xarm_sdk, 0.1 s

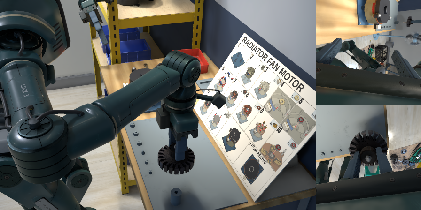R 356 -401 166, 0 0 -100, 1 -100 0, 33. L 290 246 178, 19 -79 -59, -24 -62 75, 110. Base. Camera 139 -965 711, 24 78 -57, 96 -29 1
right.set_servo_cartesian([355.9, -401.0, 165.8, 179.9, 0.1, 0.3])
right.set_gripper_position(259)
left.set_servo_cartesian([289.5, 246.3, 178.4, 128.2, -17.5, 0.1])
left.set_gripper_position(850)
base.move(0.0, 0.0, 0.0)

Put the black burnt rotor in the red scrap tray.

right.set_servo_cartesian([361.7, -375.5, 185.8, 179.9, 0.2, 2.8])
right.set_gripper_position(125)
left.set_servo_cartesian([289.4, 246.6, 178.3, 128.2, -17.5, 0.1])
base.move(-0.1, 0.1, 0.0)
